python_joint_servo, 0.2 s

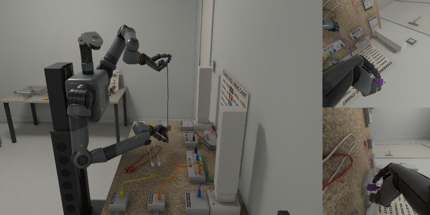R joints -5 17 -25 113 -140 36 97, 488 26 98, 78 8 -61, 6 98 20, 17, tips 16 23 123, 26 69 125, 6 44 75, -13 40 66. L joints 146 57 -97 118 -110 92 93, 495 63 583, 91 18 37, -33 -23 92, 3, tips 14 -33 123, 24 -58 125, 6 -45 64, -14 -43 56. Torso joints 647. Base. Camera 497 -1399 808, -3 94 -34, 100 3 0
right.servo_j([-0.093, 0.297, -0.439, 1.975, -2.452, 0.634, 1.690])
right.gripper.move(0.017)
right.move_thumb(0.016, 0.023, 0.123)
right.move_index(0.026, 0.069, 0.125)
right.move_middle(0.006, 0.044, 0.075)
right.move_ring(-0.013, 0.040, 0.066)
left.servo_j([2.549, 0.995, -1.698, 2.057, -1.916, 1.603, 1.623])
left.gripper.move(0.003)
left.move_thumb(0.014, -0.033, 0.123)
left.move_index(0.024, -0.058, 0.125)
left.move_middle(0.006, -0.045, 0.064)
left.move_ring(-0.014, -0.043, 0.056)
torso.move(0.647)
base.move(0.000, 0.000, 0.000)

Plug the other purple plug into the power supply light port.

right.servo_j([-0.087, 0.306, -0.442, 1.970, -2.435, 0.631, 1.683])
right.move_thumb(0.017, 0.023, 0.123)
right.move_index(0.025, 0.069, 0.125)
right.move_ring(-0.013, 0.041, 0.066)
left.gripper.move(0.000)
left.move_thumb(0.017, -0.042, 0.121)
left.move_index(0.023, -0.048, 0.121)
left.move_ring(-0.013, -0.043, 0.056)
